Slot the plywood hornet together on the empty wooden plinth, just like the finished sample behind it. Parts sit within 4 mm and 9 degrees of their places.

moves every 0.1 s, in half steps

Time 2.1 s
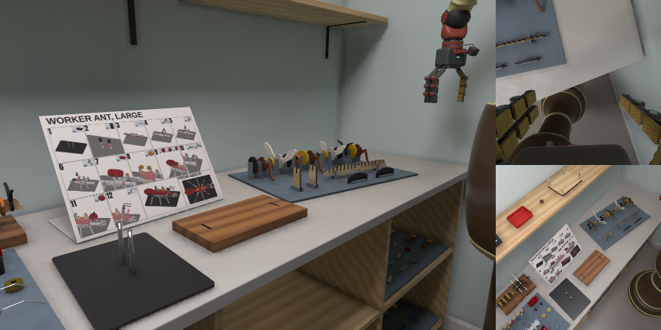C513 R671518567500600501592499540132e671372496

R500496498
R490500500502500500500
R475506503504498503500
R457512504506496503500
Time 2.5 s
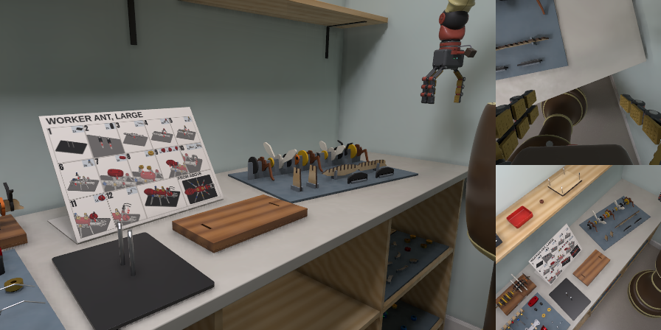C513 R669519568499600502592500540132e670373496

R442514505507496503500
R428518505509496504500
R417522507511494506500
R413524508513494508500
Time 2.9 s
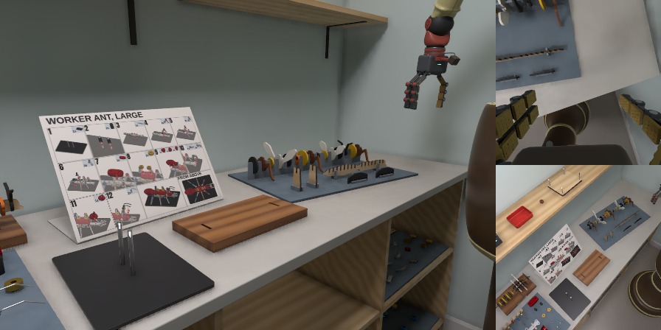C513 R652524570496600509590499544132e665374498

R413524510513494508500
R417524511513494508500
R419526511513494507500
R417528511511494508500
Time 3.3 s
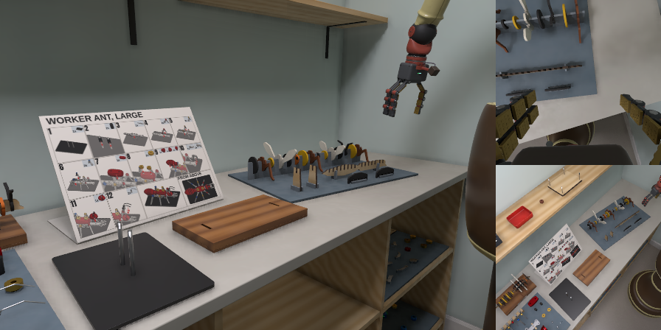C513 R635530573492598517588499547132e657378500

R414528512511494508500
R414526516513494508500
R414526516513494508500
R418522515513494508500
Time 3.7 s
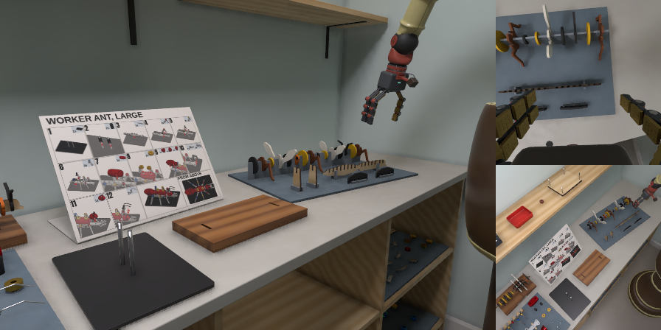C513 R616537576487596524586499551132e649383504

R426518513511494506500
R442516507509494506500
R454512508507496505500
R469508504505498505500
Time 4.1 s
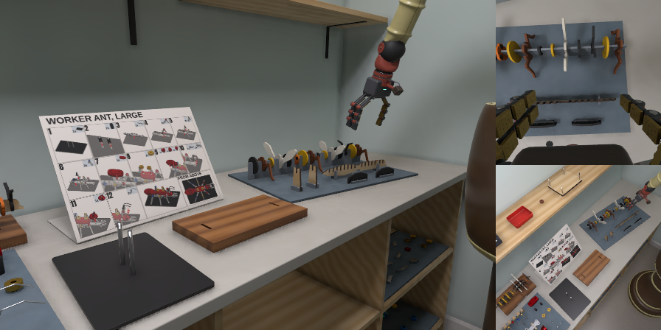C513 R605541578483594529585499553132e642387506

R479502506
R487498502504498503500
hold
hold
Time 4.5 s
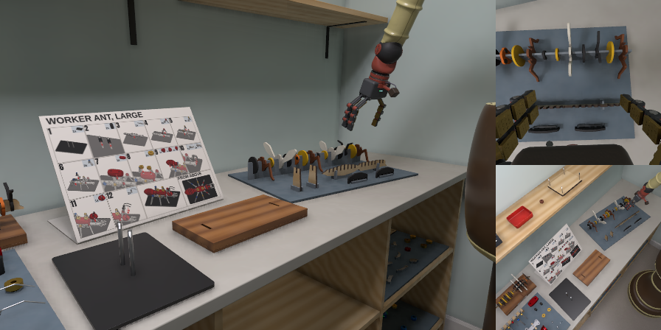C513 R602541579482594530584499554132e640389506

hold
hold
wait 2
R506494499
hold
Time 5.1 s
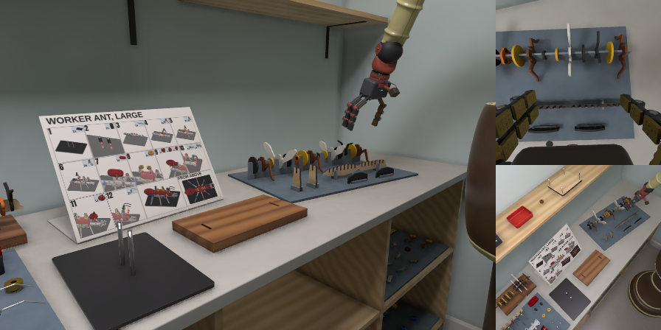C513 R602541579482594530584499554132e640388506

hold
hold
hold
R490498488
R478498476498500500500
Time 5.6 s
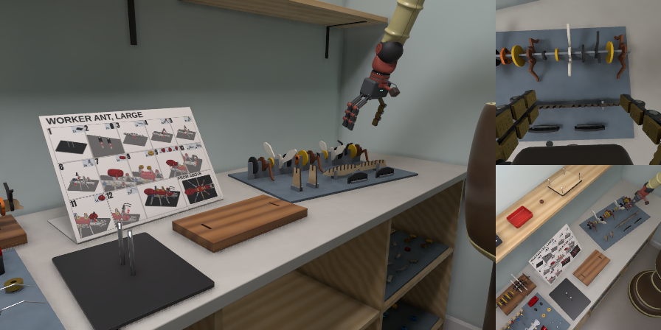C513 R602541578482594530584499554132e640388505

R464500463
R453500459498500500500
R444504449496500497500
R441504446
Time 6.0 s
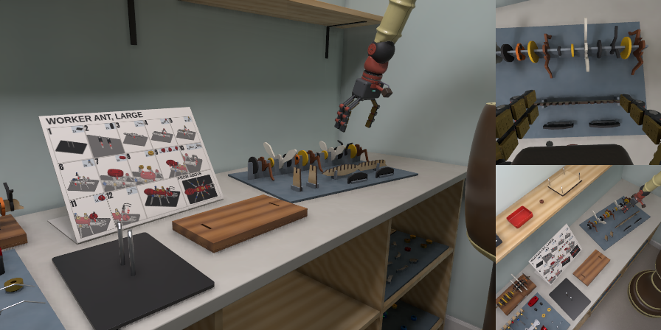C513 R592542570483594529584499554132e633387503

R439502444496500499500
R439500444496500499500
R435500443496500499500
R433502443496500499500
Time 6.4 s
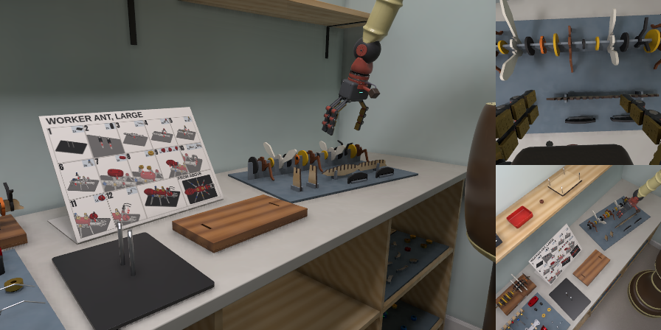C513 R579543559484595527584499554132e625388497

R433502443496500499500
R435498447
R444500449496500499500
R454500455
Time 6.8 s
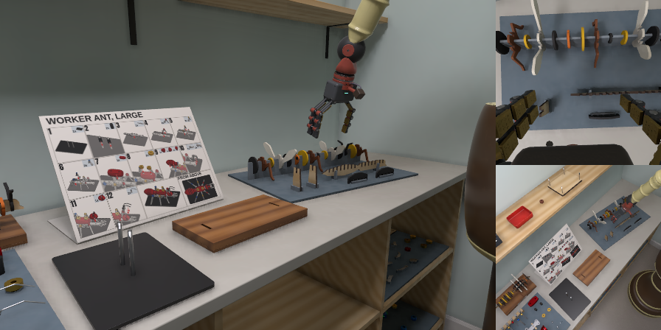C513 R565543548486596525584499554132e618389491

R462500462496498499500
R467498469
R475496479
R486498485
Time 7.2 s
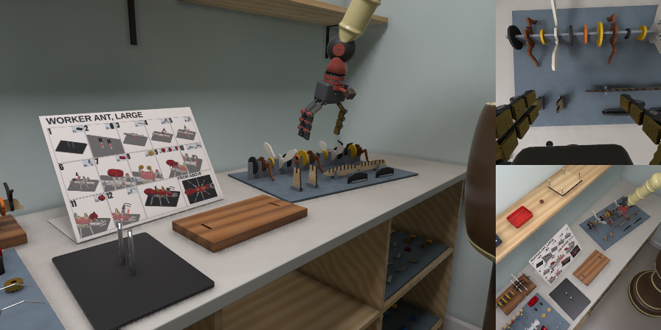C513 R557544541486596523584499554132e614390488

R495498493
hold
hold
R502496498
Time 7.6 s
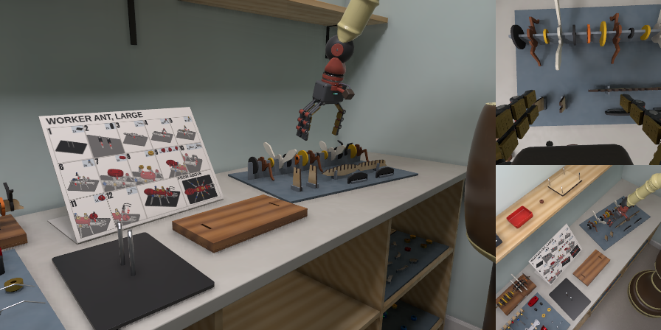C513 R556544541486596523584499554132e613390488

B499502500
B498505500
B497508500
B496512500
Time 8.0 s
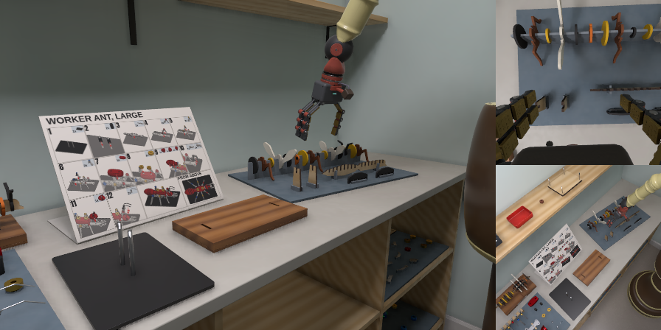C513 R555544539486596523584500554132e612390486

B494516500
B493519500
B492523500
B490526500
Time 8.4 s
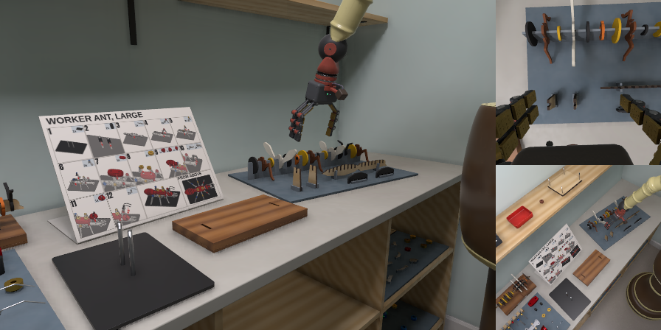C513 R549544534486596523584500554132e606390481

B489529499
B488532500
B487535500
B486538500
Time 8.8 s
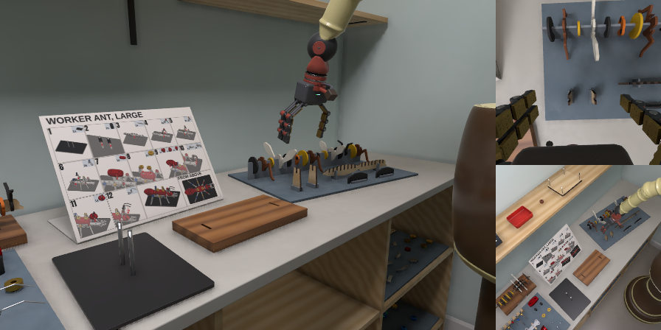C513 R539544524486596523584500554132e596390471

B485541500
B484543500
B484545499
B483547499
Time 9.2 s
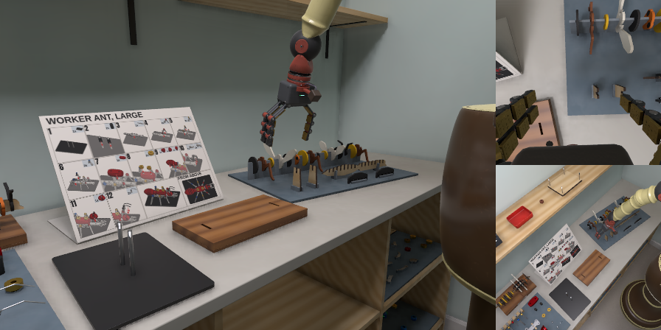C513 R525544512486596523584499554132e582390459

B482549500
B481550500
B481552500
B481553500
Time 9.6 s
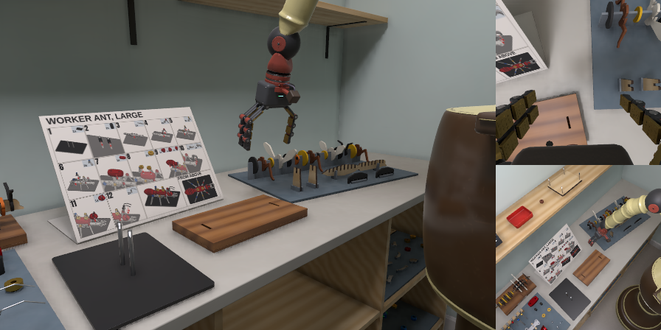C513 R509544497486596523584499554132e566390444

B480554500
B480554500
B480554499
B480555499
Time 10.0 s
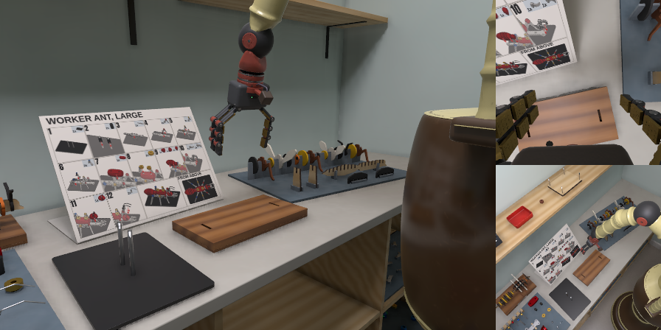C513 R492544481486596523584499554132e549390427

B480555500
B480554500
B480553500
B481552500
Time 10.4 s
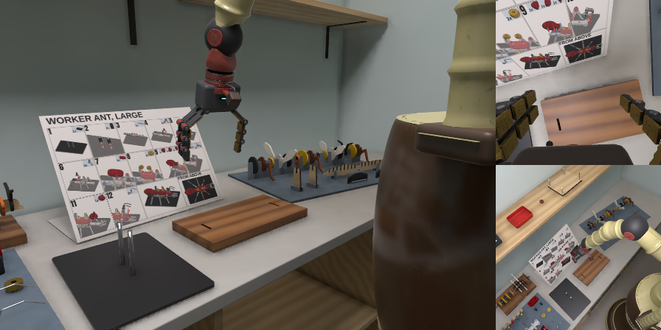C513 R477544466486596523584499554132e531390411

B481551500
B482550499
B482549499
B483547500
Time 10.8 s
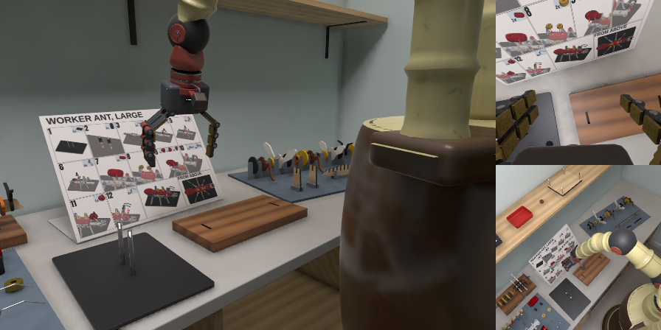C513 R459544449486596523584499554132e515390396

B484544500
B485542500
B485539500
B486537500
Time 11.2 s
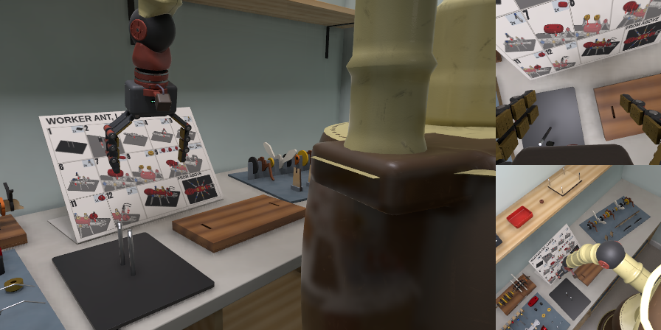C513 R445544437486596523584499554132e502390384

B487534500
B489531500
B490528500
B491525499
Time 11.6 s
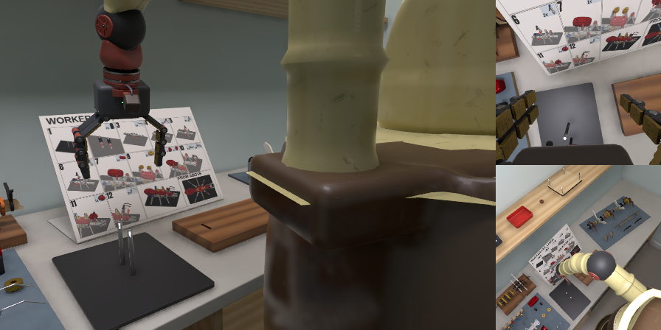C513 R434544427486596523584499554132e491390374

B492522499
B493518500
B494515500
B496511500
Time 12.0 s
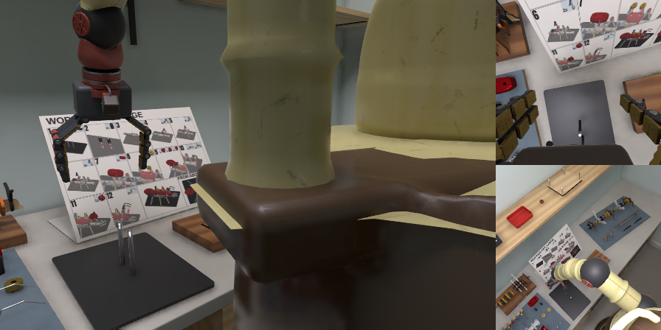C513 R428544421486596523584499554132e485390368

B498507500
B499503500
hold
hold
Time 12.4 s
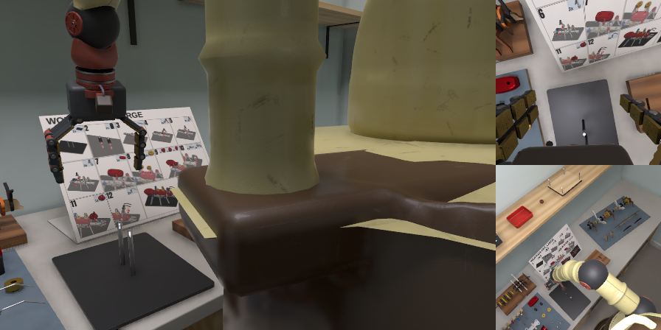C513 R427544420486596523584499554132e484390367

hold
hold
hold
hold
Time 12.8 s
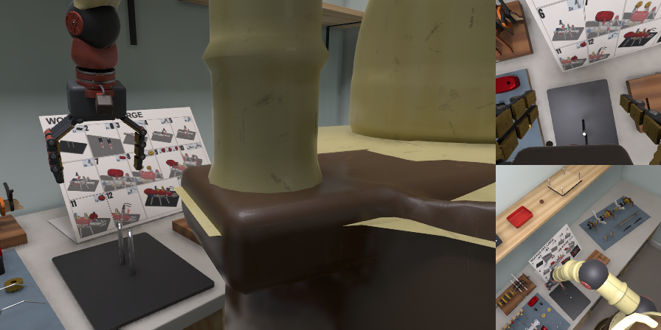C513 R427544420486596523584499554132e484390367

hold
R487494493502498502500
R466492487505496505500
R446490482509496506500
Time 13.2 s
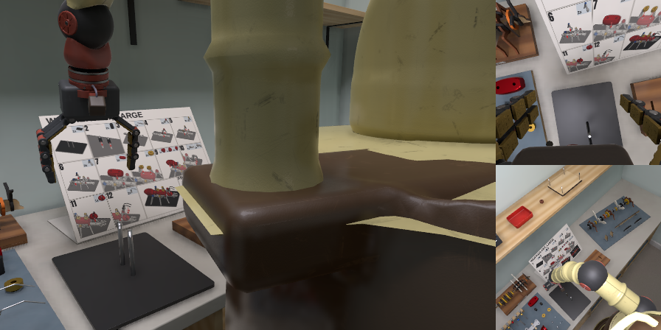C513 R422544419484595525583500555132e483391366

R433486477511494508500
R424486473513494508500
R418486472512492510500
R414488472512492510500
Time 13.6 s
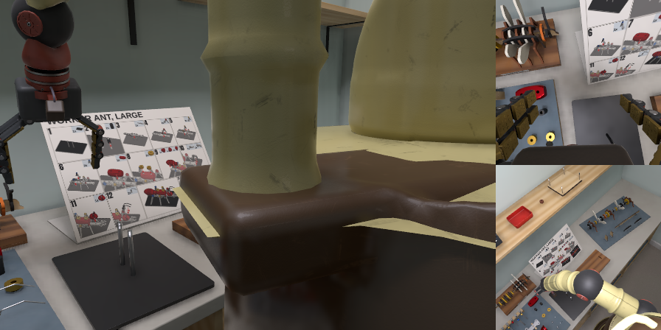C513 R406542414477592532581500559132e478394359

R411486473514492513500
R409484475514492513500
R409484475514492511500
R405486476514490511500
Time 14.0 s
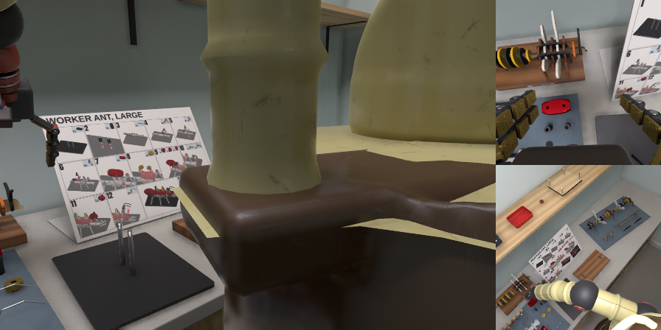C513 R386539409469587539578499563132e474401352

R405488476514490513500
R415490478512492512500
R429492479510494510500
R447492480509494508500
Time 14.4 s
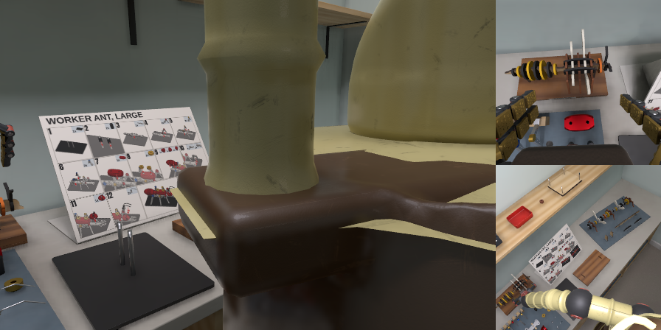C513 R369539404462581544575499567132e469410347

R460492484507496507500
R472492489505496505500
R483494493
R493496497502498502500
